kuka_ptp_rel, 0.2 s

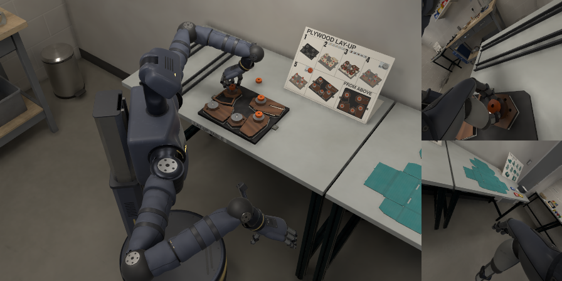R joints 82 107 -67 131 -94 67 -153, 382 -419 155, 0 0 -100, 100 0 0, 96, tips 15 -12 123, 21 106 124, 4 106 125, -13 107 122, -28 104 102. L joints 119 73 -127 103 104 -115 -167, 358 458 65, 0 -1 -100, 97 -25 0, 24, tips 15 -26 124, 24 -65 125, 6 -66 125, -10 -43 55, -22 -42 51. Torso joints 624. Base. Camera 182 -1124 1351, 3 69 -72, 100 -8 -4

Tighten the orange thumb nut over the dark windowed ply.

L: PTP_REL {A1 0.00, A2 0.08, A3 0.08, A4 -0.19, A5 0.36, A6 -0.06, A7 0.48}
L: GRIP(9.8)
L: SET_thumb({thumb_x 0.3, thumb_y 10.1, thumb_z 3.5})
L: SET_index({index_x 0.8, index_y -5.0, index_z 1.2})
L: SET_middle({middle_x 0.2, middle_y -4.8, middle_z 1.9})
